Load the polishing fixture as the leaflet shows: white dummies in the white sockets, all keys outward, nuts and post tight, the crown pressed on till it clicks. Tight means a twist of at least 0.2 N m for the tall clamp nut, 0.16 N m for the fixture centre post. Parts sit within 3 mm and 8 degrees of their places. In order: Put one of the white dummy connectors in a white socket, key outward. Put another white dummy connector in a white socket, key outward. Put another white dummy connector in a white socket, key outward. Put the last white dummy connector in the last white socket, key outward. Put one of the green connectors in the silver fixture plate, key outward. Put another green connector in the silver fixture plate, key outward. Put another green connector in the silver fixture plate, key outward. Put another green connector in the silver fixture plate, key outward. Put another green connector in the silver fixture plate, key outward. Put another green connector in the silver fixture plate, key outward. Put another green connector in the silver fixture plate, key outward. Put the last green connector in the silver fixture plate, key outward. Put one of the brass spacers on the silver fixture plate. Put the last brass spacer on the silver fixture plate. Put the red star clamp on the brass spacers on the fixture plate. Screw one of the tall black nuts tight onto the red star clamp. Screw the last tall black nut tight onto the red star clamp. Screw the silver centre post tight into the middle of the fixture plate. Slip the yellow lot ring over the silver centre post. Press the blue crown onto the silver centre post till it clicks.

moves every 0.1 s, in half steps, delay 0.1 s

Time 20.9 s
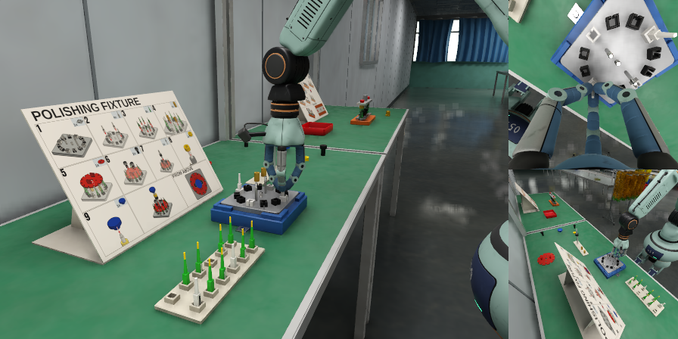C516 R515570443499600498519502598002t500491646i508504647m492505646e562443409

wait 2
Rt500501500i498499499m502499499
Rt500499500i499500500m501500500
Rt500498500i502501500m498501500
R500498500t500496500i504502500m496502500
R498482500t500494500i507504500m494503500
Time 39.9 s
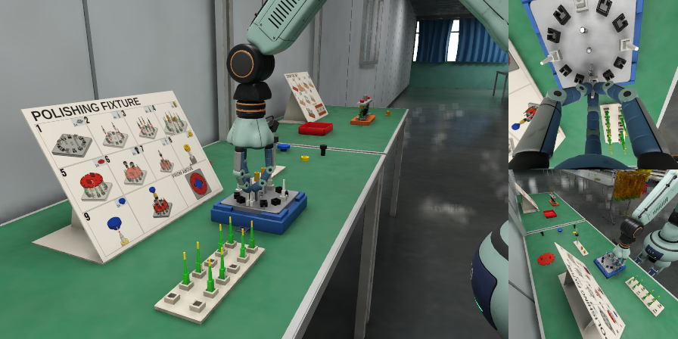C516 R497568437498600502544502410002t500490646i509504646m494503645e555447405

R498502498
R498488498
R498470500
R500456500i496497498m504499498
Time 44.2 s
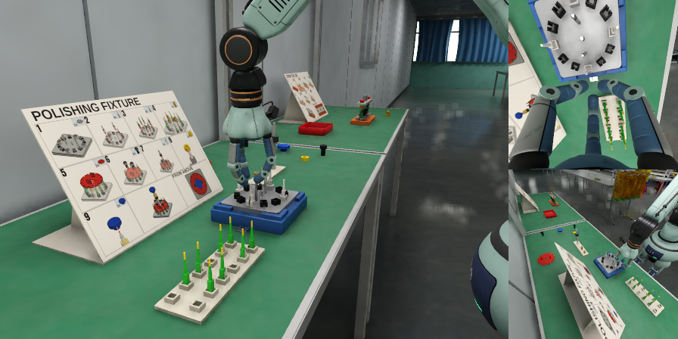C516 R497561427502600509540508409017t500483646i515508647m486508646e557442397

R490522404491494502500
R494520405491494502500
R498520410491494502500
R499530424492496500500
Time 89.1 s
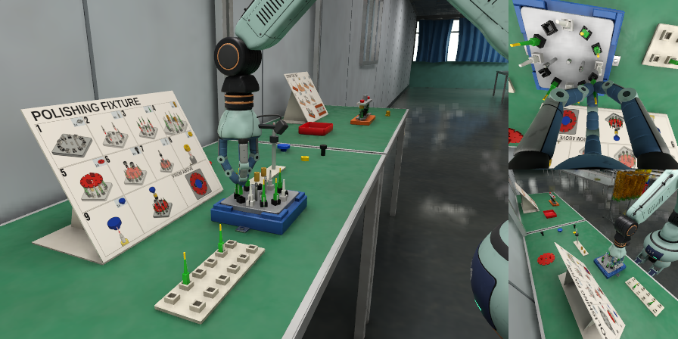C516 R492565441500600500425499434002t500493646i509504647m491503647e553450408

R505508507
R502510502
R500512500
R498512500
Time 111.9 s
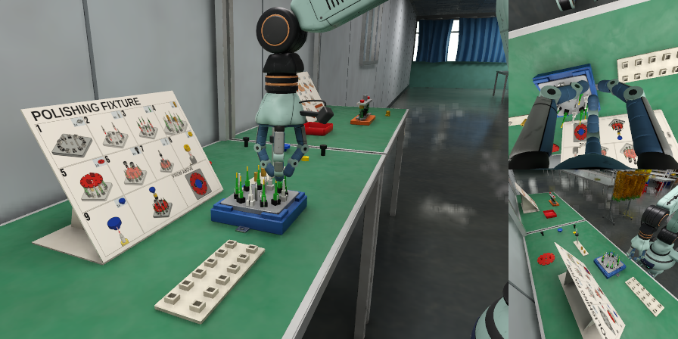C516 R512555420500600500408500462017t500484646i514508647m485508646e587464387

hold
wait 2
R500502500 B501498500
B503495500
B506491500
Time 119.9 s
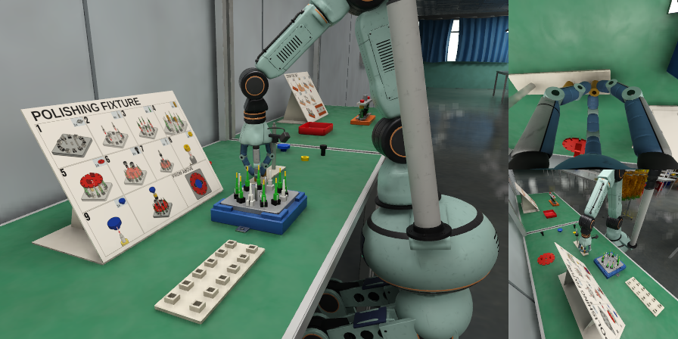C516 R502581505504599511413509452012t500487647i513507647m488507647e567464496

hold
hold
R500482500
R501464496
R502448480500498500500
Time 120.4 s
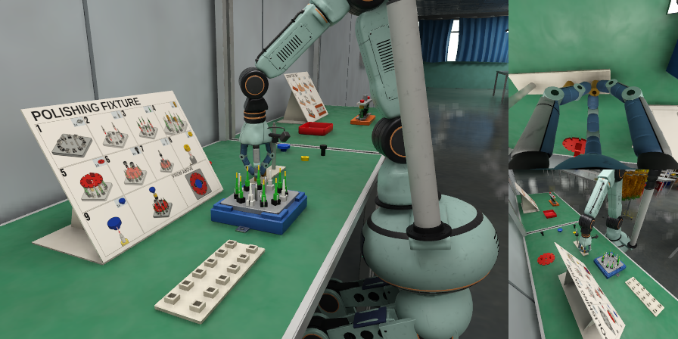C516 R502578504504599511413509452012t500488646i513507647m488507647e570463496

R502438458500494500500
R506444430500492498500
R508458410500490498500
R510464400500488500500
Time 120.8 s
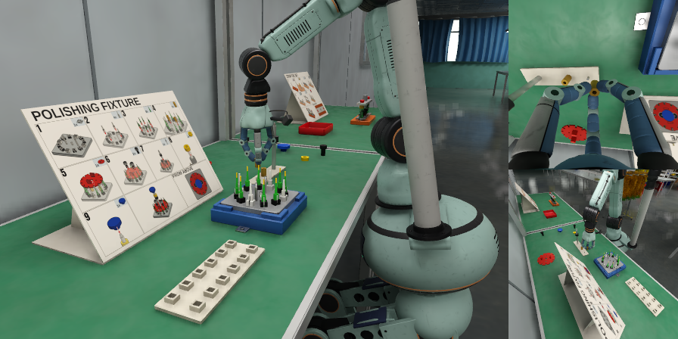C516 R503566493504599512415509448012t500488646i513507647m488507647e576462496

R510464398498488500500
R508468398498488500500
R506472397498488500500
R505480403498488500500
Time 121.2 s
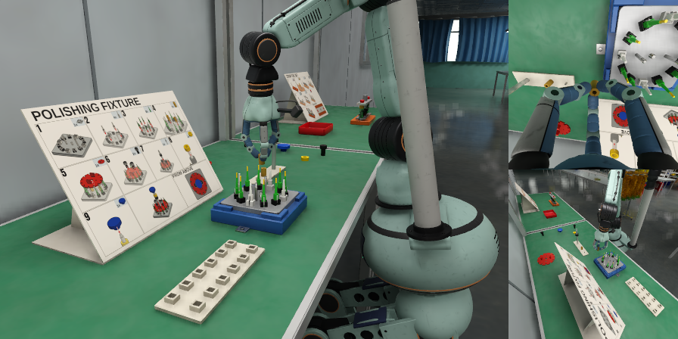C516 R505559471502599513420509440012t500488646i513507647m488507647e576462496

R507492416498490498500
R505512446498494498500t500502499i494498497
R501526476
R501520494
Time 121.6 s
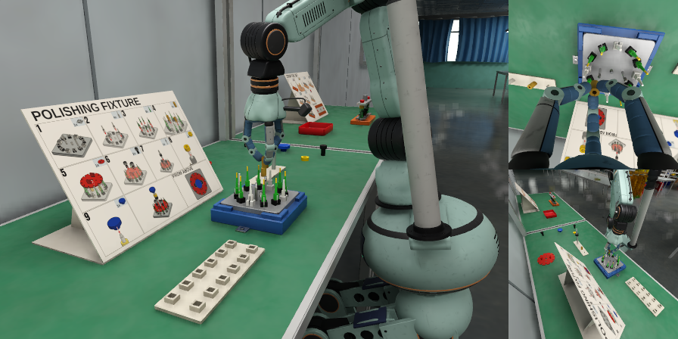C516 R506559456502599513424510436012t500488646i513507647m488507647e571463493

R500506498
hold
hold
hold
R501502504491498502500
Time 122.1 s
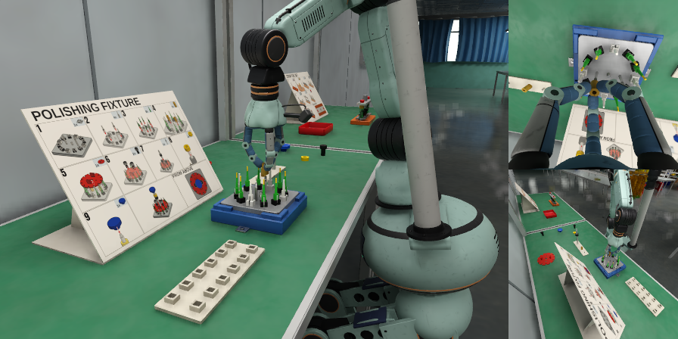C516 R507560455502599512424509436012t500488646i513507647m488507647e570463492

R501502506485498505500
R501504504489500504500
R500506500
R500508498
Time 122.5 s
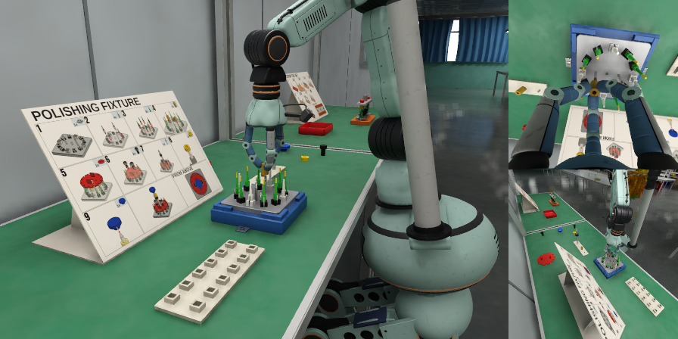C516 R507561456499600505424503435012t500488646i513507647m488507647e573462494

R500508500
R500512502
R498516500
hold
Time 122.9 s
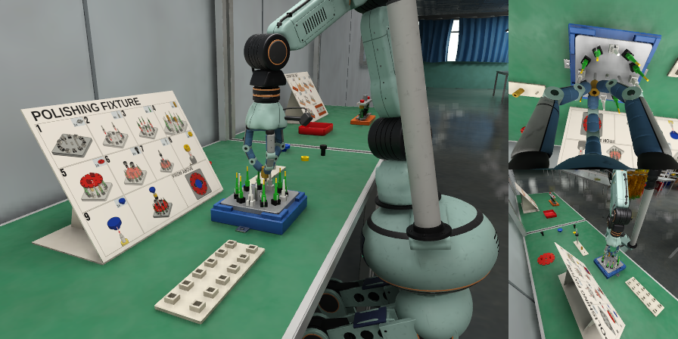C516 R506563456499600505424503435012t500488646i513507647m488507647e572462494

R500502500
hold
hold
R500512500
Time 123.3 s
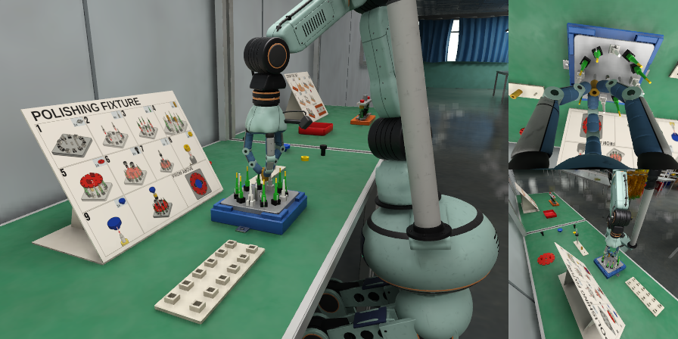C516 R506564456500600505424503435012t500488646i513507647m488507647e572462494

R502522502
R500528502
R498528500
R500524500
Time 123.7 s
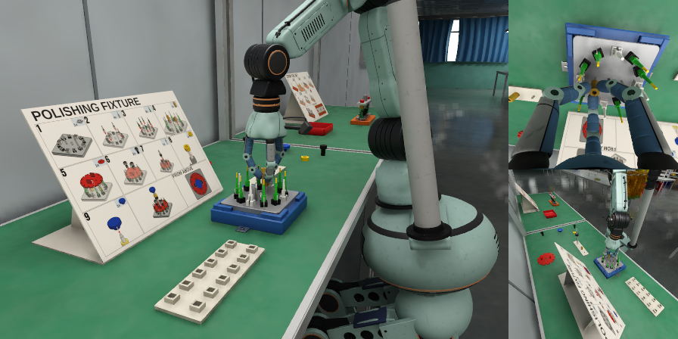C516 R506569456500600505424503435012t500488646i513507647m488507646e570463492

R500518500
R500514500
R500510500
hold
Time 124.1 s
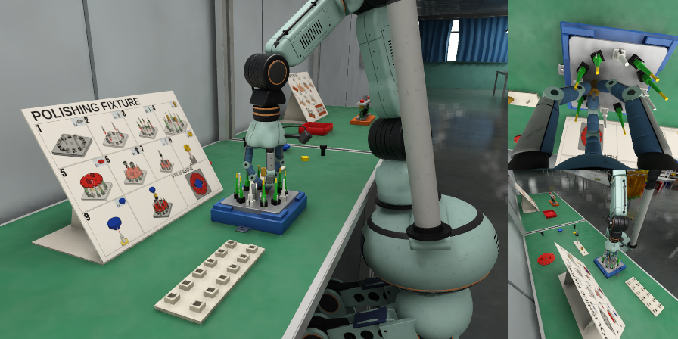C516 R507573456500600505424503435011t500488646i513507647m488506646e568463492

hold
Rt500501500i495498498m503499499
Ri498499500m501500500
Rt500499500i501501500m499501500
R500498500t500497500i502501500m498501500
R500484500
R498466500
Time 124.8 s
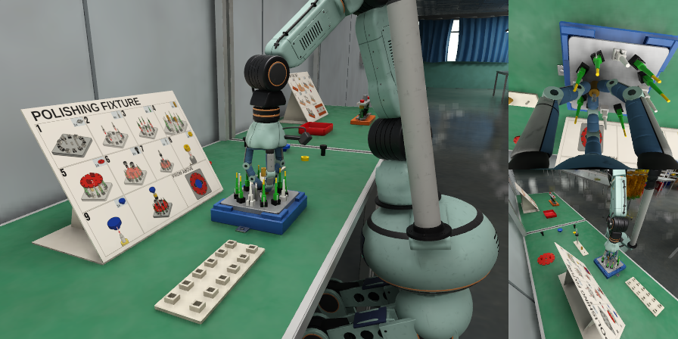C516 R507572456500600505424503435015t500485646i515508647m487507646e569463492

R498444502m499501500
R498432508t500494500i504503500m495503500
R501448535498502502500t500493500i505503500m494504500
R501476567495504503500
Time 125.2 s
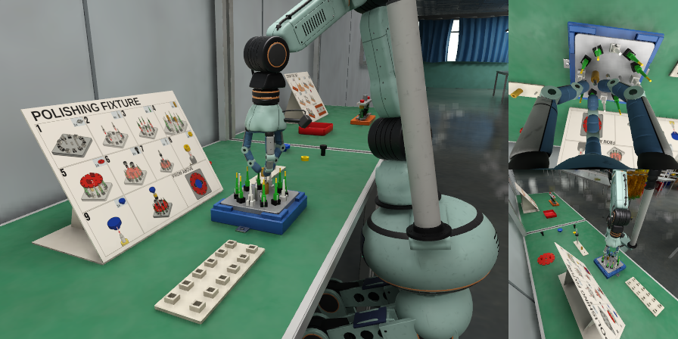C516 R506560457499600504424502435021t500482646i516509647m484509646e576462496

R501500586495504503500
R502514594495506503500i501501500
R501522598497506505500
R502524600497504505500
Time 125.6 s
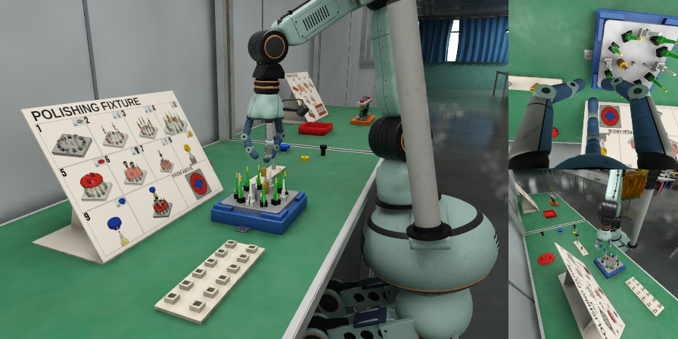C516 R506561476496600500422497438030t500477646i520511647m480511646e585460497

R504524601497504504500
R504526601495506503500
R504524601495506505500
R505524599497504505500
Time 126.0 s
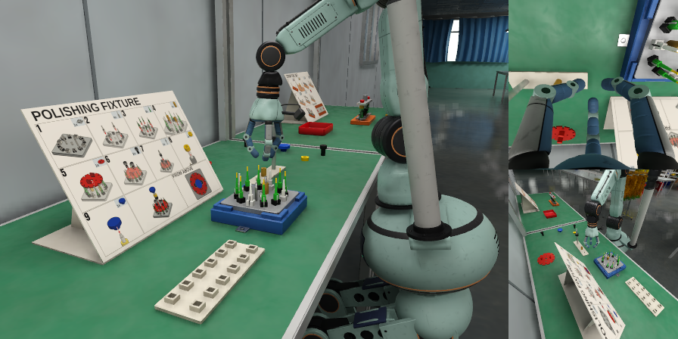C516 R507566498493600495420492441030t500477646i520511647m480511646e586460494

R505532589497504504500
R502540572498504502500
R502542543
R501536516
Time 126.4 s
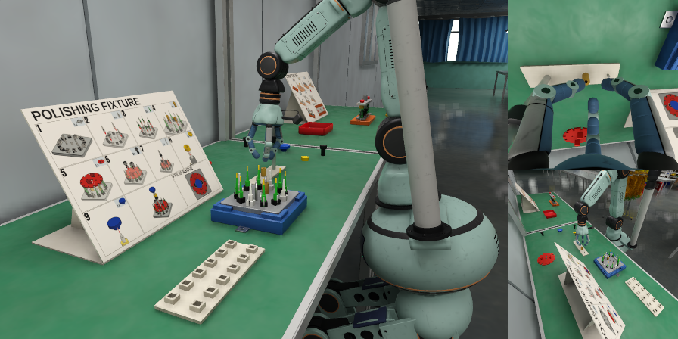C516 R508573516490599492418488444030t500477646i520511647m480511646e579461495

R499520504
hold
hold
hold
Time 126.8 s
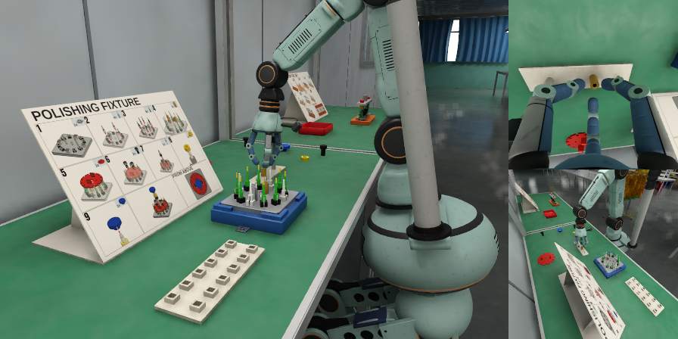C516 R508577517490599493418488444030t500477646i520511647m480511646e577461495

hold
R501504496
R500506492
R499512494
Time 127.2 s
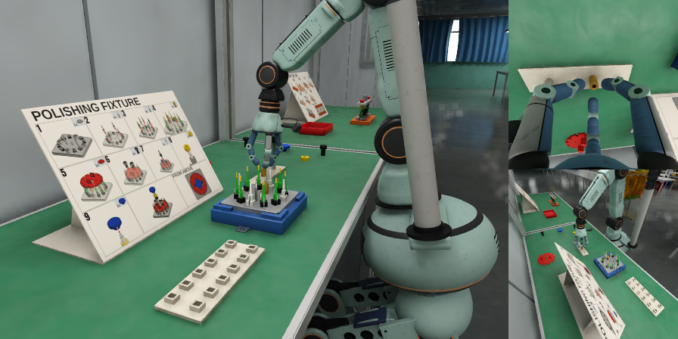C516 R508578516490599493418488443030t500477646i520511647m480511646e577461495

R498516498
R498516500
R500514500
R500510500
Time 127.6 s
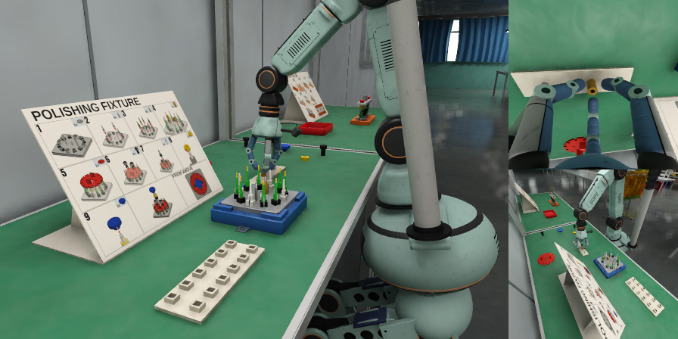C516 R507581515491599493418488444030t500477646i520511647m480511646e575462496

R498506502
hold
R500500500
Rt500504500i496497500m504498500
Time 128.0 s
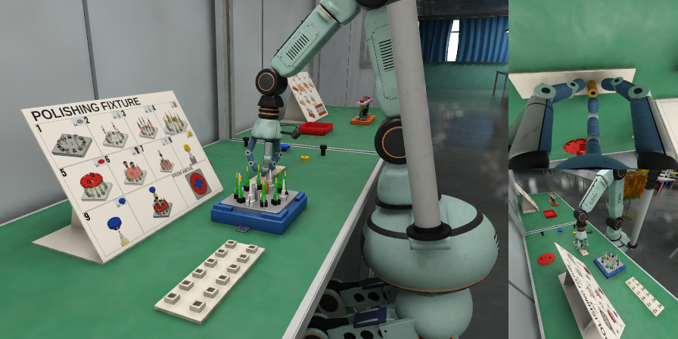C516 R507582516490599493418488444030t500477646i520511647m480511646e574462497

hold
Rt500504500i495497500m504498500
Rt500504500i495498500m504498500
Rt500504500i495498500m504498500
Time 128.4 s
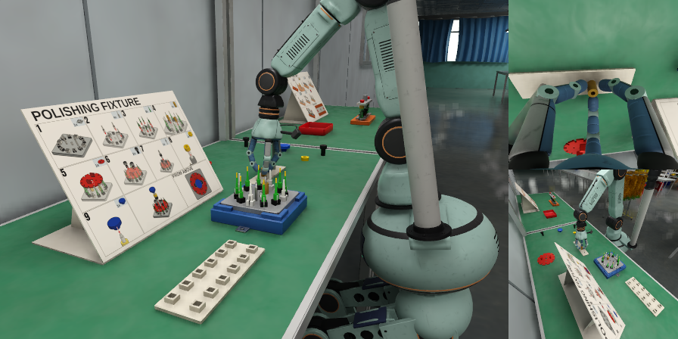C516 R507582515490599493418488444020t500482646i515508647m484509647e574462497

Rt500504500i495497500m504498500
Rt500504500i495497500m504497500
Rt500504500i497498500m504497500
Rt500501499i497498498m502499499
Rt500503498i494497496m505498497
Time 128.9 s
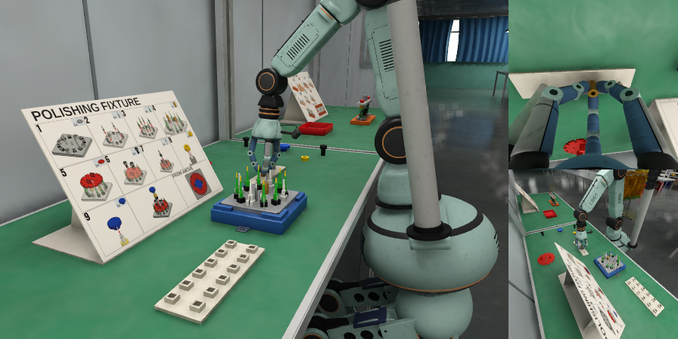C516 R507582515490599493418488444013t500485647i512507648m487507648e574462497

hold
Ri495497498m504498498
Ri496497498
R500498500
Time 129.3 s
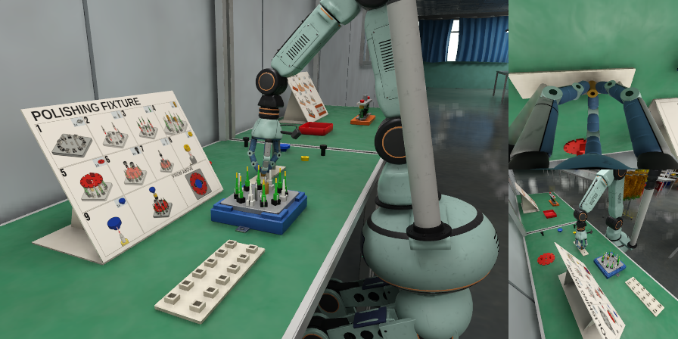C516 R507582515490599493418488444012t500485646i511507647m488507646e574462497

R500486500
R500468498
R499450484
R496442467500502500500
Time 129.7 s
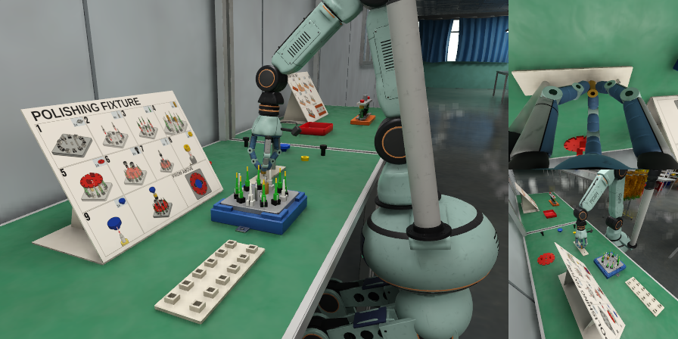C516 R507577515490599493418488444012t500485646i511506647m488507647e579461495

R494450440
R492462417
R490470408498502500500
R488472406
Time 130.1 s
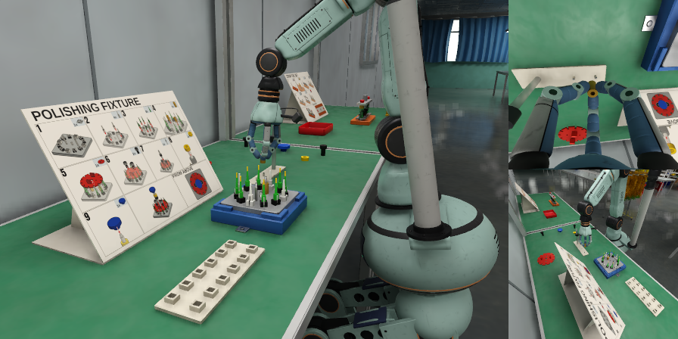C516 R506567500490599494418488444012t500485646i511506647m488507647e586460495

R490474404
R493472403498502500500
R493470401
R490472398
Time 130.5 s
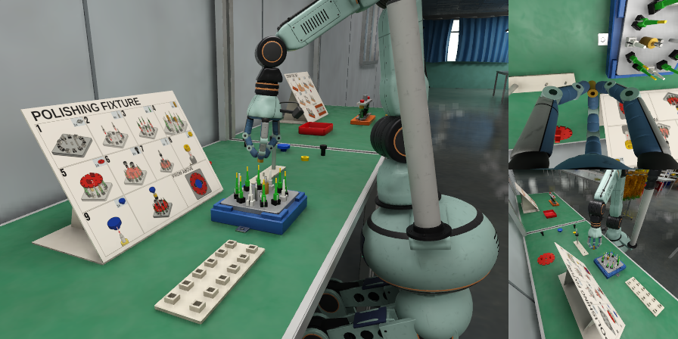C516 R504560480490599494417489446012t500485646i511506647m488507647e586460498

R488472398498502502500
R488472398
R490476398
R491484402
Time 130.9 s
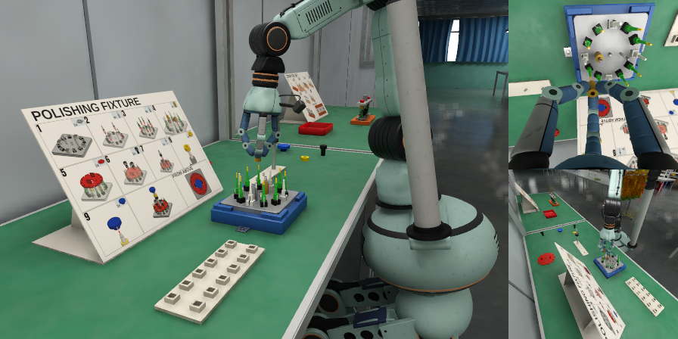C516 R502554458489599494416488447012t500485646i511506647m488507647e579461497

R494508427498502500500
R499532455i497496498m503497498
R500540480
R499536494
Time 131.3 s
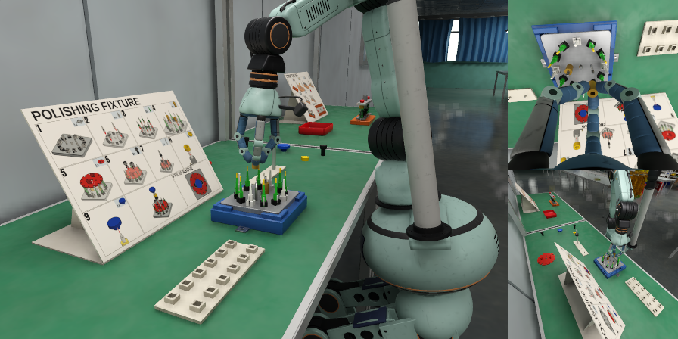C516 R501557444489599494416488448012t500485646i511506647m488507646e573462494

R500520500
R500506500
hold
hold
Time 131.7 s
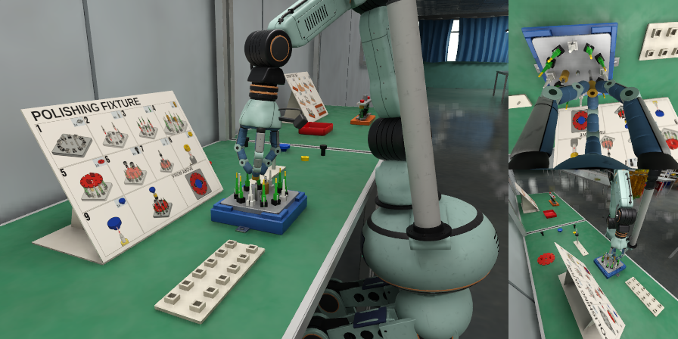C516 R501561444489599494416488448012t500485646i511506647m488506646e572462493

hold
R500502498499500494500
R500502498500500490500
R500502498502500492500
R502504500
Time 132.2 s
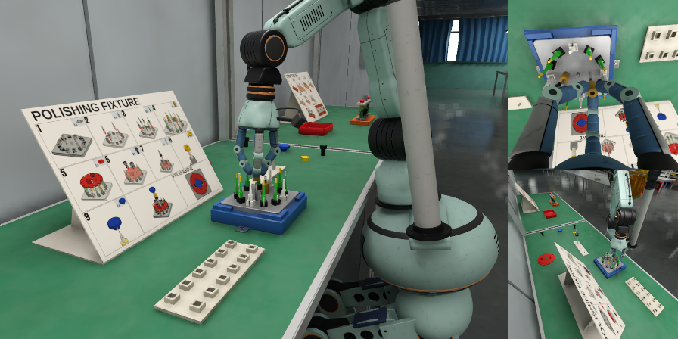C516 R501561443494600494415492448012t500485646i511506647m488506646e570463492

R502506500
R500508500
R500512500
R500514500
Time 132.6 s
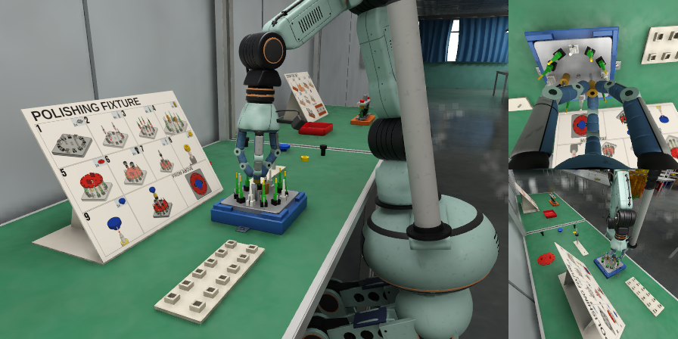C516 R501563443495600494415492448012t500485646i511506647m488506646e569463491

R500510500
hold
hold
hold
R502510500
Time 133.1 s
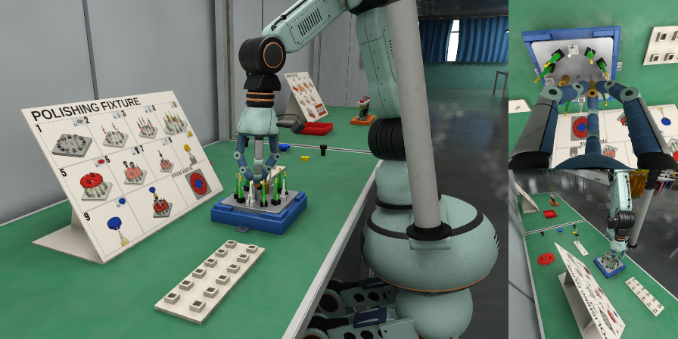C516 R501564443495600494415492448012t500485646i511506647m488506646e568463491

R502522500
R500528500
R500528500
R502524500
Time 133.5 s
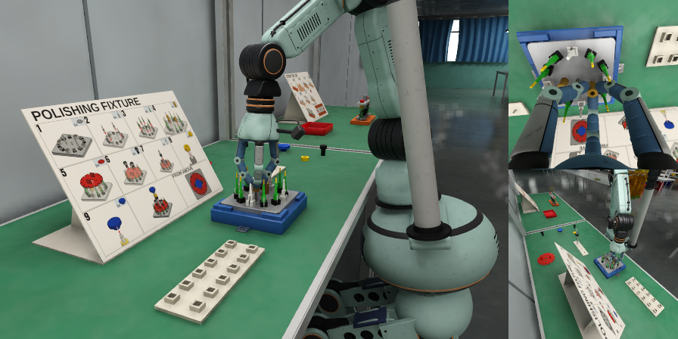C516 R501569443495600494415492448012t500485646i511506647m487507646e566464490

R502520500
R500514500
R500508500
hold
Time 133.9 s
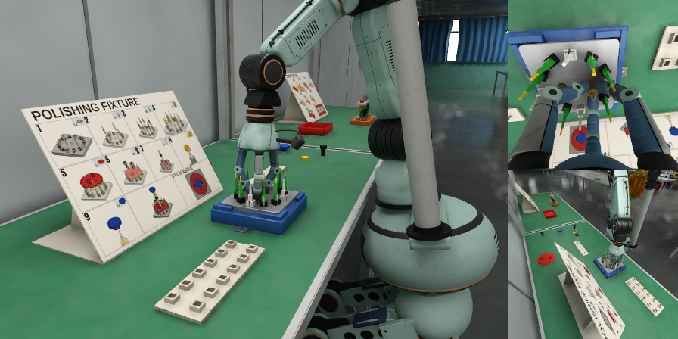C516 R501573443495600494415492448012t500485646i511506647m487507646e565464489

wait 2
Rt500502499i498498499m502499499
Rt500501500i499500500m501500500
Rt500498500i502501500m498501500
R500496500t500497500m498501500
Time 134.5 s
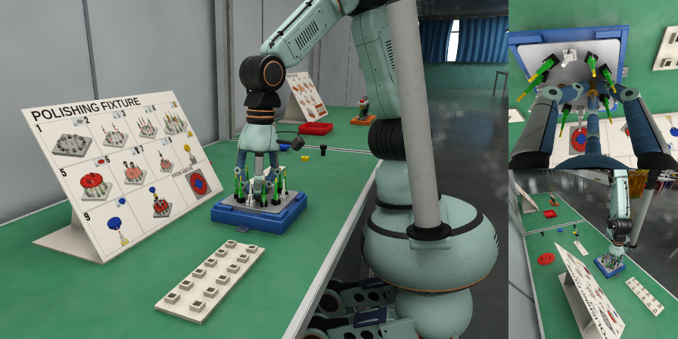C516 R501573443495600494415492448014t500484647i512507647m486508647e565464489

R500480500i502501500
R500460500t500499500
R500436502i503502500
R496422511500502500500t500495500i507504500m495503500
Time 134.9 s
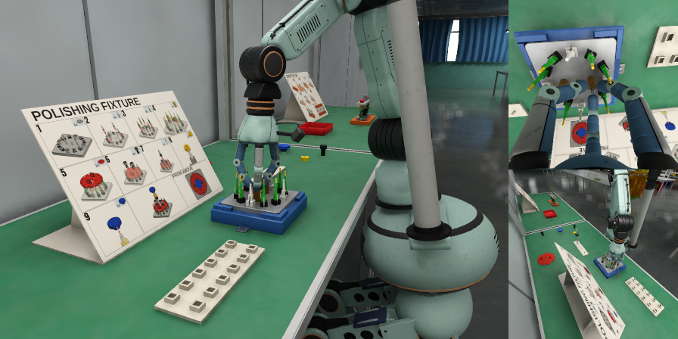C516 R501565444495600494415492448018t500482646i514508647m485508647e568463491

R482434541498514498500t500494500i507504499m494504500
R468456571499526496500
R458474588499532494500i503502500
R456482597501534494500
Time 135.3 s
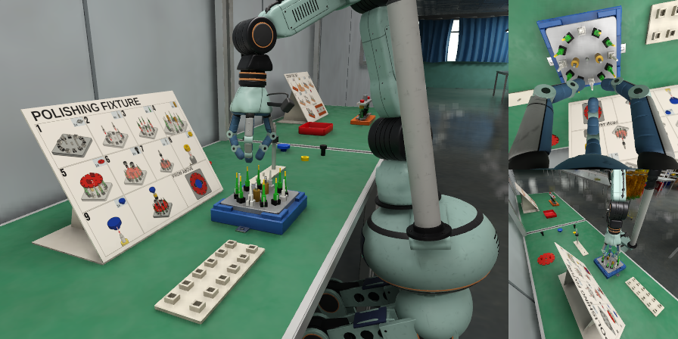C516 R495553457496600493407494463031t500477646i520512646m480512647e572462494

R456488599501534496500
R454490599501534496500
R452492599503536496500
R452492597503536496500
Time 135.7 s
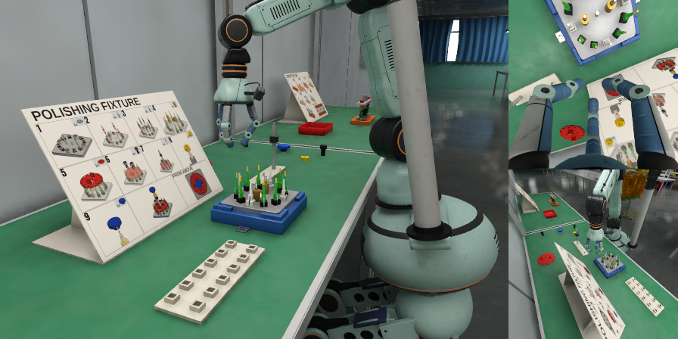C516 R485551479498600494401497488032t500476646i521512647m479512647e568463495

R456490599503536496500
R455490603503536496500
R453492603503536495500
R451494602503534495500
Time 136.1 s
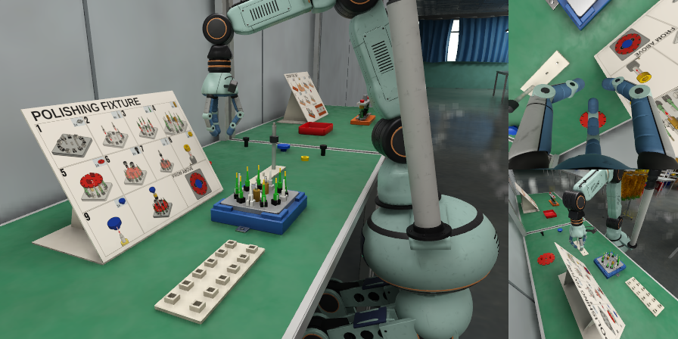C516 R475548500500600494401501515032t500476646i521512647m479512647e559467497

R449492602503536496500
R451490600503536496500
R453490601503534496500
R453490601505534497500
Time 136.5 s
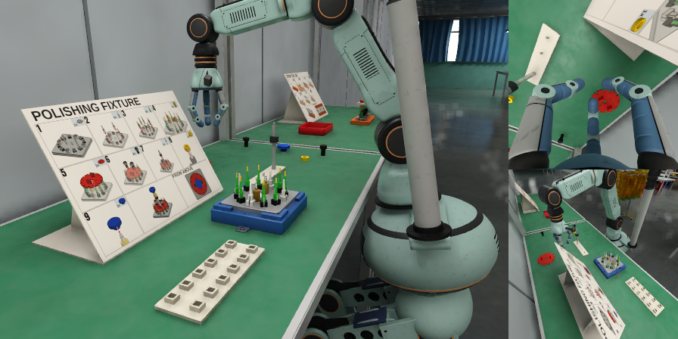C516 R465546523502600495409504540032t500476646i521512647m479512647e546474504

R453488603505536497500
R456490599503534496500
R462508586503530496500
R470530568502524498500
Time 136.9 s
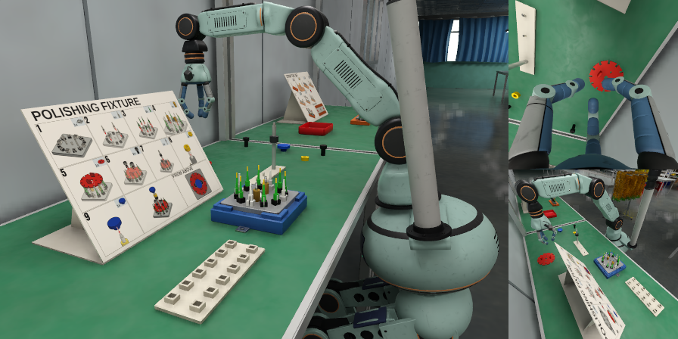C516 R455545544504600496422506562032t500476646i521512647m479512647e533488514

R482552537502514500500
R495568513
R500574500502500500500
R502578498
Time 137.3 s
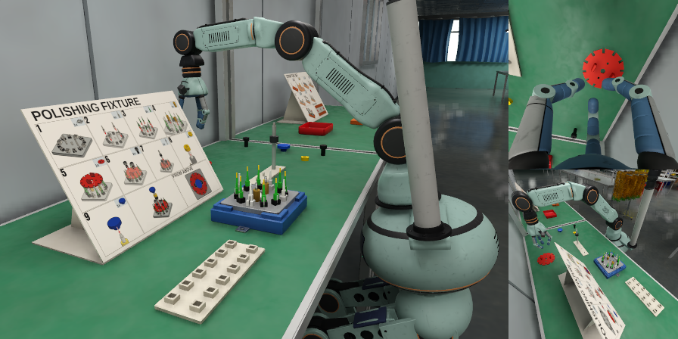C516 R453558549504600496426506567032t500476646i521512647m479512647e530492517

R500578500
R500576500
R500564498
R500546498
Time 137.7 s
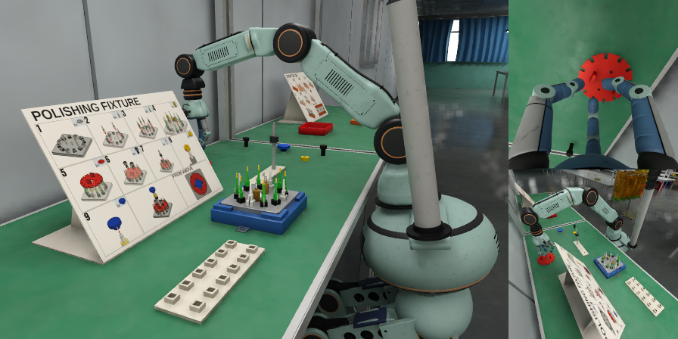C516 R453575549505600496426506567032t500476646i521512647m479512647e528494517

R500522500
R500508500
hold
hold
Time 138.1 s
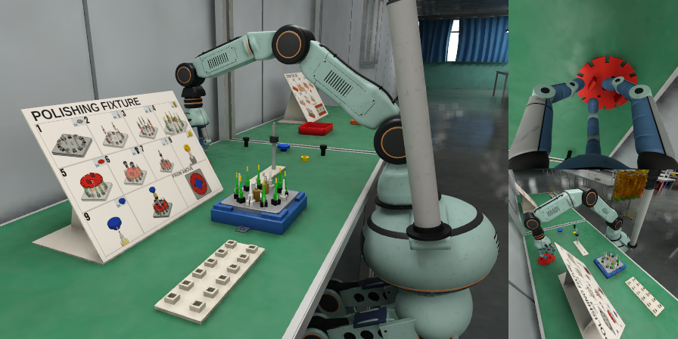C516 R453578549504600496426506567032t500476646i521512647m479512647e528494517

hold
R501504504500498500500
R500508508500496500500
R501516506
R500524502
